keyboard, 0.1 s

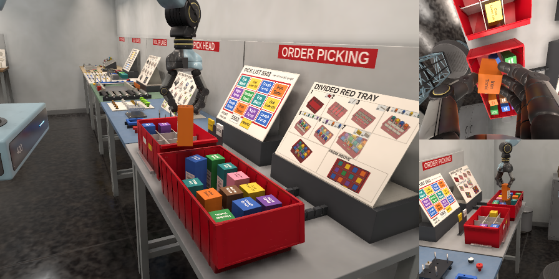R -75 208 971, 2 100 -4, 99 -2 15, 45, tips 0 -33 175, 30 26 176, 0 35 178, -30 34 178. Base. Camera 508, 1 31 95, 100 -2 0

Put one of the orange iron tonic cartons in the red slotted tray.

> d2 w8 q7 x15
